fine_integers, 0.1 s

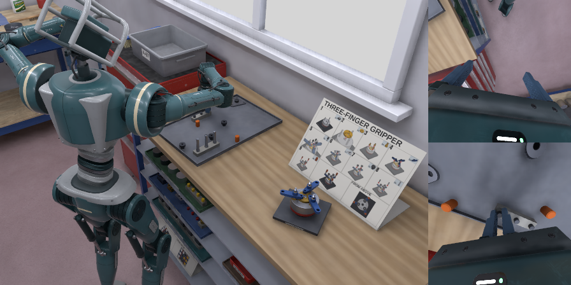R 572 -210 38, 0 0 -100, -99 -15 0, 11. L 330 249 287, 0 0 -100, -42 91 0, 110. Base. Camera -896 -809 1023, 75 29 -60, 36 -93 -1
57188,-20999,3800,-23775,20531,0,1148,33045,24857,28723,-6781,30633,-20,11000,0,0,0

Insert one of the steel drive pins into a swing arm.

57246,-20973,3799,-23759,20545,22,0,33082,24849,28712,-6781,30639,-17,11000,6,-2,4
